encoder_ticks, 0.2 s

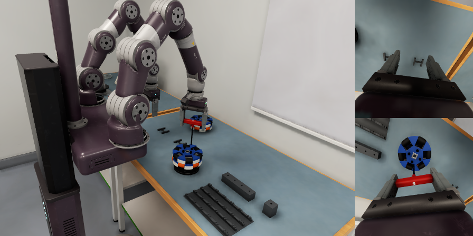R joints -13 14 22 111 0 33 -23, 388 -114 205, -1 0 -100, -58 82 0, 83. L joints 0 25 7 130 0 17 0, 356 187 163, 0 0 -100, 1 100 0, 70. Torso joints 773. Base. Camera -246 -859 669, 54 73 -41, 81 -58 4
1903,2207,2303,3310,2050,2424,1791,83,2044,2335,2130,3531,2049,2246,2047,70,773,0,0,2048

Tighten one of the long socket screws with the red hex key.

1899,2207,2304,3306,2046,2427,1481,74,2044,2336,2130,3531,2049,2246,2047,70,773,0,0,2048
